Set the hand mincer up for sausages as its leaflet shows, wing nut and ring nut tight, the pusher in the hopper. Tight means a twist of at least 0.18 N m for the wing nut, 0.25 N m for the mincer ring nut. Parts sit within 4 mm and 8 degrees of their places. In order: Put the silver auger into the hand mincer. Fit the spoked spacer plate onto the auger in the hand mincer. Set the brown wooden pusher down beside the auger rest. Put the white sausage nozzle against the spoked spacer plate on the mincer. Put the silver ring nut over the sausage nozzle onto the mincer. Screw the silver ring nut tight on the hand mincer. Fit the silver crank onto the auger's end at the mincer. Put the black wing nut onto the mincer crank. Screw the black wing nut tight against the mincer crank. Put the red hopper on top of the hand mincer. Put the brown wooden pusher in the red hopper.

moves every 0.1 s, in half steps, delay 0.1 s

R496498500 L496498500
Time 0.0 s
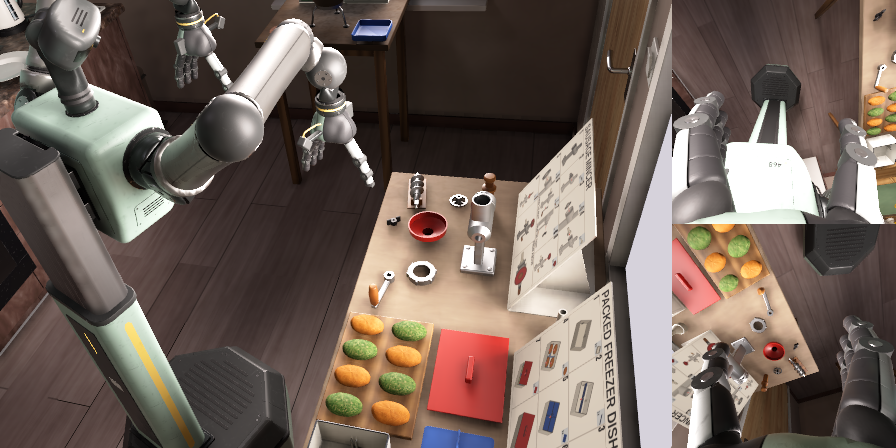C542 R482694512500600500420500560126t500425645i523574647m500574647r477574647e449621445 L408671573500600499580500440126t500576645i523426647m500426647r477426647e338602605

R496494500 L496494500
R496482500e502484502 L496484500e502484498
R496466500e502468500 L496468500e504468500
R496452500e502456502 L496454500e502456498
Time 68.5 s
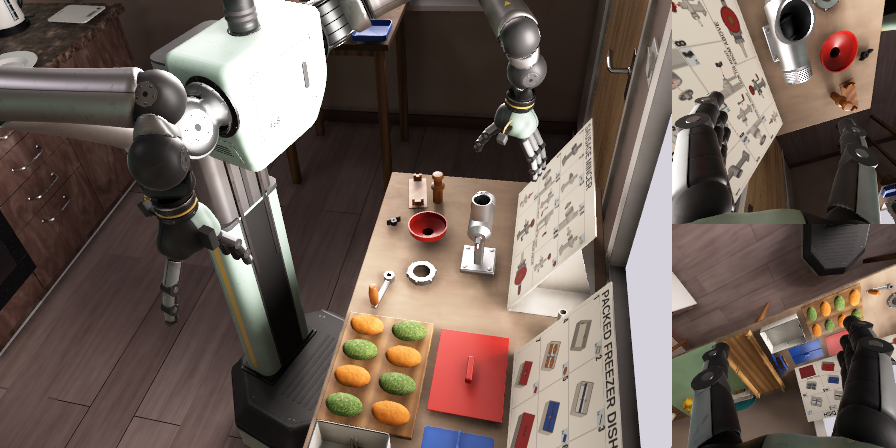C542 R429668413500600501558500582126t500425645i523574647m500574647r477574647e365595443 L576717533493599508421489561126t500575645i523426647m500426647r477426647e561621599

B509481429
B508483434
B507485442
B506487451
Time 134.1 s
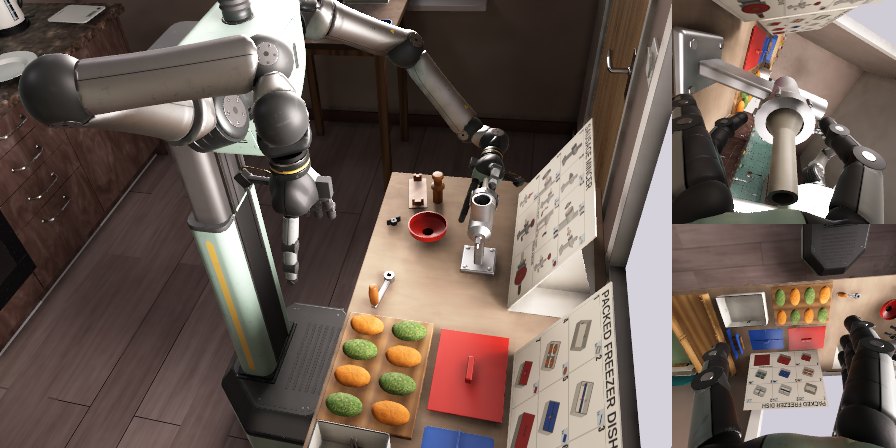C542 R472668432500600500525500597126t500425645i523576646m500574647r477576646e397595437 L566750543472501404531406490084t500552645i523402634m500449647r477401632e527695638

Ri500523485r500523485 Li500496496
Ri500516489r500516489 Li500496496r500496496
Ri500511492r500511492 Lr500496496
hold
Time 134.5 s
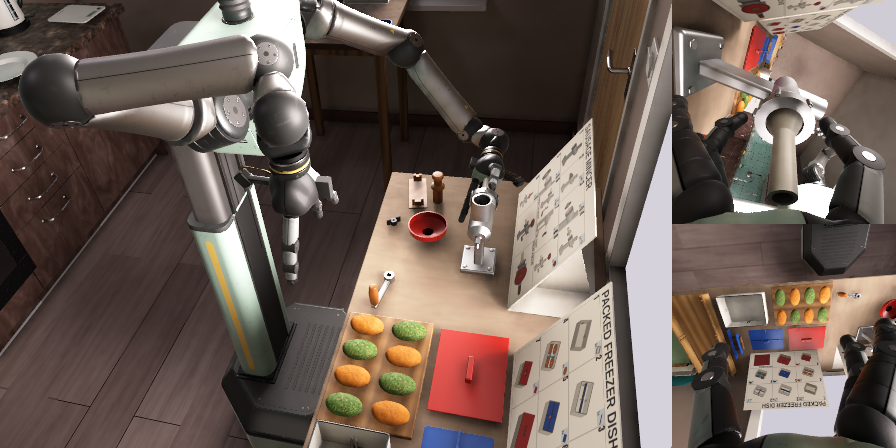C542 R472668432500600500525500597126t500424645i523599632m500574647r477599632e397595437 L566750543472501404531406490084t500552645i523398630m500449647r477401632e527695638

hold
R496518499503496497500t500501500m500499500e496504499 L502498516501500502500
R495540497509492494500t500505500m500495500e485510500 L508496531502500506500
R498562499512486491500t500508500m500492500e481512499 L510496537506500521500
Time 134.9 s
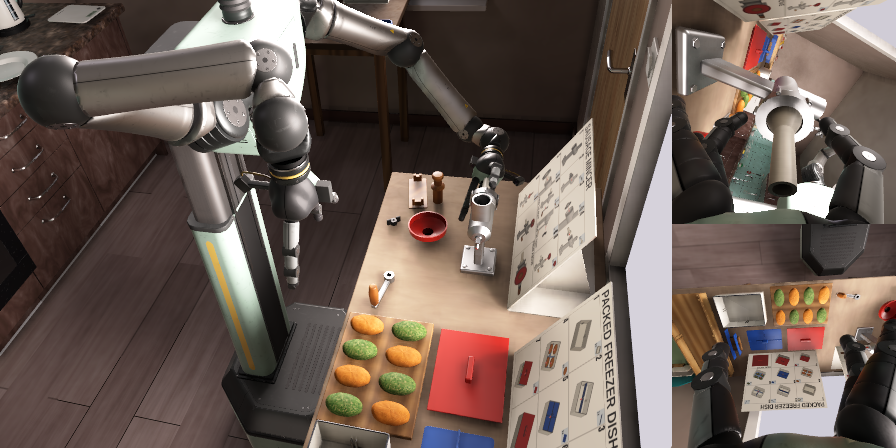C542 R471671432501600502523498597126t500425645i523602629m500573647r477602629e396595437 L567750546472501404533406490084t500552645i523397629m500449647r477401632e526695638

R501582502515482488500t500510500m500490500e483522490 L508496537511500541500
R509596512517476485500t500510500m500490500e490546470 L508498537519500563500
R521600525517472485500t500509500m500490500e500562452 L507498533524500583500
R531596539515470486500t500507499m500490499 L506496531526500590500
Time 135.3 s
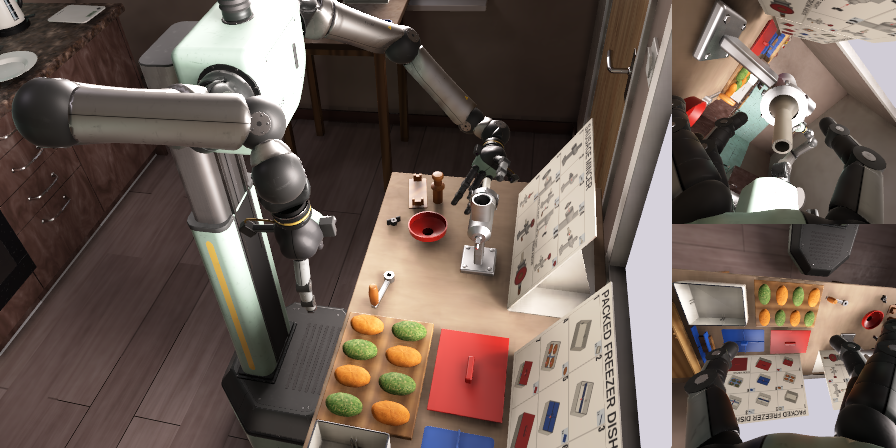C542 R473689434508598515507484599106t500437646i523602629m500560647r477602629e393601435 L569749553472500404565427481084t500552645i523397629m500449647r477401632e525694643

R536590549513468486500t500506499m500489499 L509496533525500588500
R541584562510464485500t500506500m500489500 L509498535528500590500
R543576569509464485500t500507500m500489500 L507498535528500590500
R543566576507462486500t500508500m500489500e557572456 L507498533525500588500
